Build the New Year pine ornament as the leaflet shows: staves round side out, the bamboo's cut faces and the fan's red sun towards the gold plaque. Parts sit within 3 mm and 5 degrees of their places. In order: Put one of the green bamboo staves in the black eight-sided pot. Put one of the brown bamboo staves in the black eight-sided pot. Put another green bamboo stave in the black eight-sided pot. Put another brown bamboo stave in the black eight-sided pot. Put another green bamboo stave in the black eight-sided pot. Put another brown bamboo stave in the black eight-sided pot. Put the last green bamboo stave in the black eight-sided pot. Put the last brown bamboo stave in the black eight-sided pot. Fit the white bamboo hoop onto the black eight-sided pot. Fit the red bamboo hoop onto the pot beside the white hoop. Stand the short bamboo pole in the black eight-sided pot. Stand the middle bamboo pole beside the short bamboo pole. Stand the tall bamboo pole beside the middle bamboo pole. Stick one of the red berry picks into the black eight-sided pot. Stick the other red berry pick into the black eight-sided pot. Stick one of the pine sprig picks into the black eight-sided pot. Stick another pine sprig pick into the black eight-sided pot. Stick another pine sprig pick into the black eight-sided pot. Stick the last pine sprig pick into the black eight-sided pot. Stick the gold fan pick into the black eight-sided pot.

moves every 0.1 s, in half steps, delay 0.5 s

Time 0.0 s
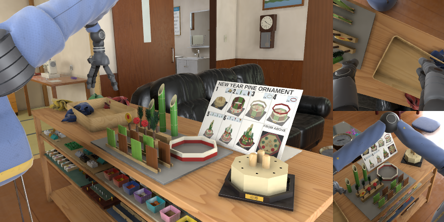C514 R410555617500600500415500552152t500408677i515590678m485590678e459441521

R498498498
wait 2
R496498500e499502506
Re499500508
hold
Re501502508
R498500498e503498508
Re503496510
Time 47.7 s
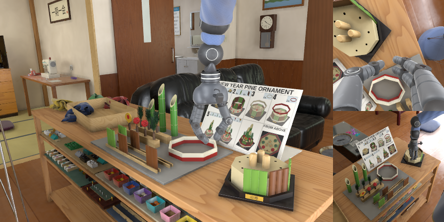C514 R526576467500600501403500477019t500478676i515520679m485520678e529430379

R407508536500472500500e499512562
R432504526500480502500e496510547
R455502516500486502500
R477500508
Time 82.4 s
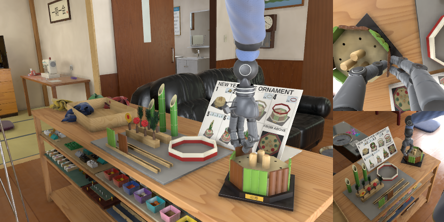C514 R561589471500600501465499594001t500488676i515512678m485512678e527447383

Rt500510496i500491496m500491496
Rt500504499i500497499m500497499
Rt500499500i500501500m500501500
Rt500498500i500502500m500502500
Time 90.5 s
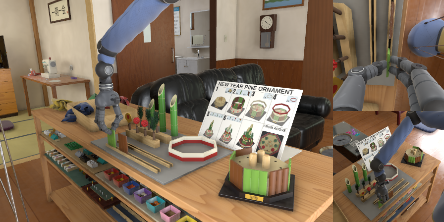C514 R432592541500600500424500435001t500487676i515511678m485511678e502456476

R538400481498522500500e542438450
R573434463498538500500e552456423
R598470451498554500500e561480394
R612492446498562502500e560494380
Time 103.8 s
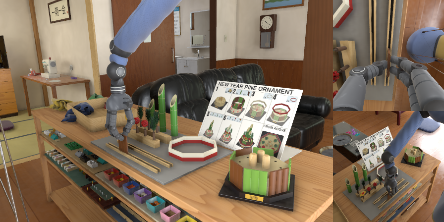C514 R448592522500600500425500434001t500488677i515512678m485512678e514451457

hold
R500500500
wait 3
R498476500
R500450500500502500500
R518430496500514500500
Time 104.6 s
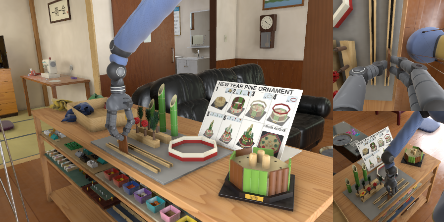C514 R449592522500600500425500434001t500488677i515512678m485512678e514451457

R540428493500528500500
R569448484500544500500e532464433
R588472478498558500500e533478421
R598486475498566500500e531490415
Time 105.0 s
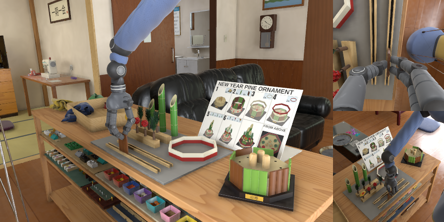C514 R449587522500600500424500435001t500488677i515512678m485512678e515448456

R602486477500568500500e527496413
R600486475500568498500e525494414
R598486473500566498500e519494422
R598484473500566498500
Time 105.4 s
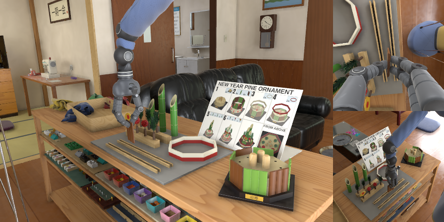C514 R462576519500600500408500460001t500488677i515512678m485512678e521440445

R598486469500566498500
R595486466500566498500
R593486464500566500500e510494429
R593486462500566500500
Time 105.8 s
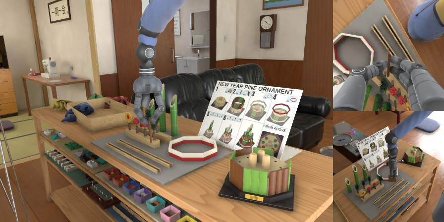C514 R484574514500600500400500509001t500488677i515512678m485512678e526439429

R593484462500566498500
R591484460500566498500
R591486458500566498500
R593486456500568498500e501498444
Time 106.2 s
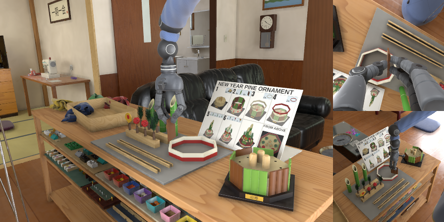C514 R505571507500600500416500555001t500488677i515512678m485512678e529438414

R589486456500566498500e500498450
R591484456500566498500e500496454
R588486452500566498500
R588484450500566498500
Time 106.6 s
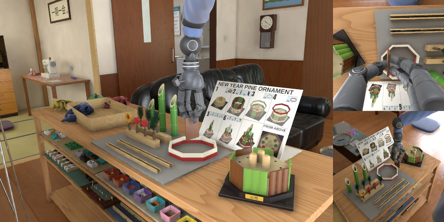C514 R523569500500600500447500585001t500488677i515512678m485512678e529438404

R588484448500566500500
R586486448500566498500
R586484446500566498500e497500468
R583484443500566498500e495498466
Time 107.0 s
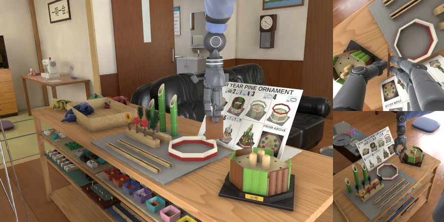C514 R542566490500600500493500600001t500488677i515512678m485512678e530437394

R583484441500566498500e495502470
R583484439500568498500e496506476
R579486439500566498500e499506484
R572496446500558498500
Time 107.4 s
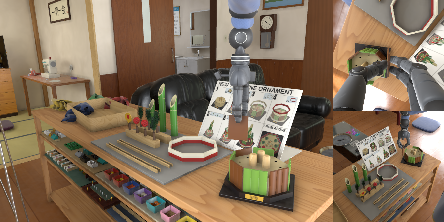C514 R561564480500600500541500591001t500488677i515512678m485512678e529438386

R558508457500548498500
R534520473500530498500
R511524489
R500516498500502498500
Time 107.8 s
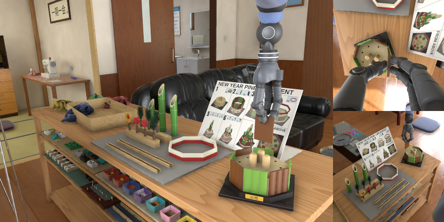C514 R580561467500600500579500561001t500488677i515512678m485512678e528438380

hold
hold
hold
hold
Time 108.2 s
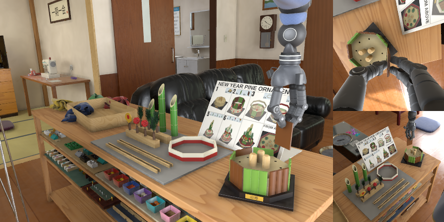C514 R591565459499600500594501535001t500488677i515512678m485512678e528441379

hold
R496496500
hold
R496494500
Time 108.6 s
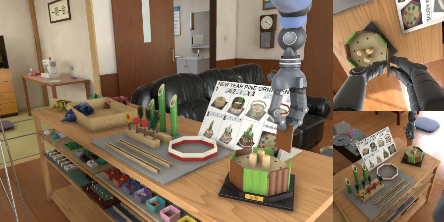C514 R591566459500600500594500535001t500488677i515512678m485512678e528441379

hold
R496496500
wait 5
R494504499501502494500
R490514497503504490500
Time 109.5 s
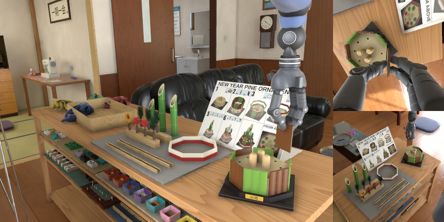C514 R591566459500600500594500535001t500488677i515512678m485512678e528441379

R492532495503504490500
R494548499
R494560501498500502500e498530528
R494558501497500508500e500530542
R494548499497500510500m500486494e500530544
R494538497497500508500e497528534
